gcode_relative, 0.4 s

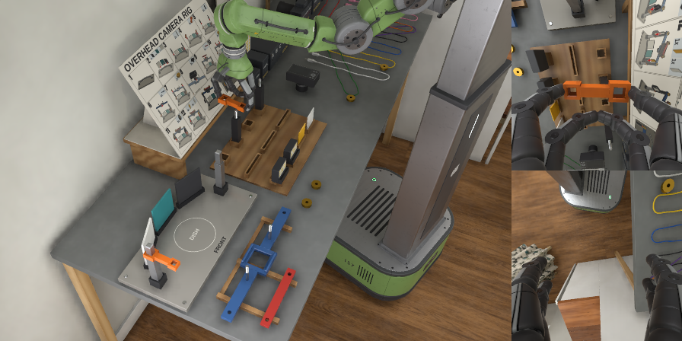R 84 -368 192, 0 0 -100, 98 17 0, 126, tips 18 -74 147, 18 74 147, -18 74 147, -18 -74 147. L 332 497 215, 0 -1 -100, 98 18 0, 77, tips 18 46 146, 18 -47 147, -18 -4 141, -18 7 141. Base. Camera -473 1285 1133, 46 -50 -73, -73 -68 0

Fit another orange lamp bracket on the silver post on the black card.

T2 G91 G1 X-68.8 Y83.7 Z-8.2 A-0.2 B-0.2 C5.0 S62.5
